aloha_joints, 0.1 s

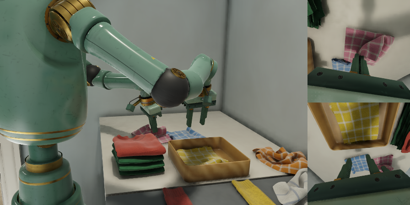R joints 37 52 -39 103 98 -101 -9, 460 -294 916, 12 23 -97, -96 29 -5, 43. L joints 49 -12 -75 73 62 -116 99, 405 -116 851, 26 5 -96, 23 97 11, 2. Torso joints 380. Base. Camera -233 -977 1222, 58 78 -24, 81 -59 1
[0.847, -0.212, -1.317, 1.266, 1.087, -2.022, 1.733, 0.02, 0.654, 0.915, -0.673, 1.791, 1.713, -1.758, -0.164, 0.39, 0.380, 0.000, 0.000, 0.000]

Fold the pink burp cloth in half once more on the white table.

[0.845, -0.205, -1.314, 1.271, 1.083, -2.002, 1.721, 0.00, 0.654, 0.915, -0.674, 1.791, 1.713, -1.758, -0.164, 0.39, 0.380, 0.000, 0.000, 0.000]
